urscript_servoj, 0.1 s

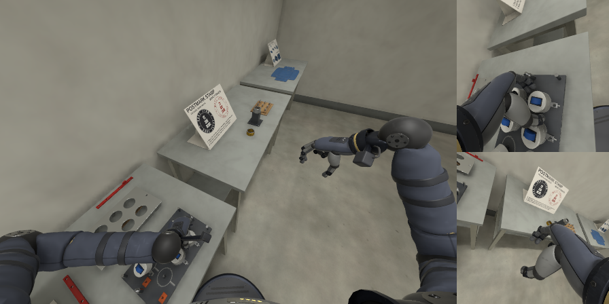R joints 19 49 7 126 70 -97 -2, 440 -301 324, 0 0 -100, 83 56 0, 62, tips 15 8 124, 24 85 125, 6 85 125, -10 40 66, -22 39 59. L joints 41 48 -97 130 6 -85 99, 321 149 52, -12 -1 -99, -99 -11 12, 62, tips 15 -8 124, 24 -85 125, 7 -85 126, -10 -41 63, -22 -39 57. Torso joints 855. Base. Camera 131 -3 718, 70 -3 -71, -4 -100 0
servoj([0.3273, 0.8633, 0.1222, 2.1983, 1.2283, -1.6858, -0.0294]) # right
rq_move(91) # right
set_thumb([0.015, 0.008, 0.124]) # right
set_index([0.024, 0.085, 0.125]) # right
set_middle([0.006, 0.085, 0.125]) # right
set_ring([-0.010, 0.040, 0.066]) # right
set_little([-0.022, 0.039, 0.059]) # right
servoj([0.7075, 0.8407, -1.6886, 2.2684, 0.0992, -1.4750, 1.7272]) # left
rq_move(90) # left
set_thumb([0.015, -0.008, 0.124]) # left
set_index([0.024, -0.085, 0.125]) # left
set_middle([0.007, -0.085, 0.126]) # left
set_ring([-0.010, -0.041, 0.063]) # left
set_little([-0.022, -0.039, 0.057]) # left
set_torso([0.855])
set_base([0.000, 0.000, 0.0000])

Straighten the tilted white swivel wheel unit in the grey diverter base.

servoj([0.3305, 0.8642, 0.1217, 2.1974, 1.2301, -1.6874, -0.0285]) # right
set_thumb([0.015, 0.009, 0.124]) # right
set_little([-0.021, 0.039, 0.059]) # right
servoj([0.7622, 0.8582, -1.6700, 2.3580, 0.1660, -1.5455, 1.7157]) # left
set_index([0.024, -0.086, 0.125]) # left
set_ring([-0.010, -0.041, 0.065]) # left
set_little([-0.021, -0.039, 0.058]) # left
set_torso([0.854])
set_base([0.000, 0.000, -0.0002])
